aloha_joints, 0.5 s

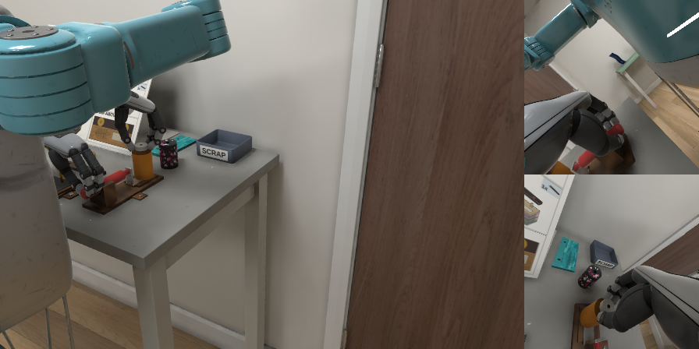R joints 103 1 -105 102 65 -103 138, 458 3 891, 0 0 -100, 80 -60 0, 23, tips 16 28 124, 24 64 125, 6 66 125. L joints 14 21 -28 131 -114 77 139, 306 7 849, 0 -39 -92, 1 92 -39, 16, tips 15 -33 123, 23 -64 125, 6 -64 124. Torso joints 250. Base. Camera -216 -665 1277, 78 43 -45, 49 -87 1
[0.245, 0.372, -0.492, 2.286, -1.995, 1.345, 2.432, 0.17, 0.015, -0.033, 0.123, 0.023, -0.064, 0.125, 0.006, -0.064, 0.124, 1.805, 0.014, -1.828, 1.773, 1.139, -1.789, 2.405, 0.23, 0.016, 0.028, 0.124, 0.024, 0.064, 0.125, 0.006, 0.066, 0.125, 0.250, 0.000, 0.000, 0.000]

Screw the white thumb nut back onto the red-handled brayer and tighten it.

[0.244, 0.372, -0.490, 2.285, -1.993, 1.344, 2.428, 0.01, 0.016, -0.051, 0.117, 0.022, -0.052, 0.121, 0.006, -0.055, 0.120, 1.887, 0.320, -1.928, 2.062, 0.852, -1.197, 1.643, 0.37, 0.015, 0.021, 0.125, 0.024, 0.071, 0.125, 0.006, 0.072, 0.125, 0.250, 0.000, 0.000, 0.000]
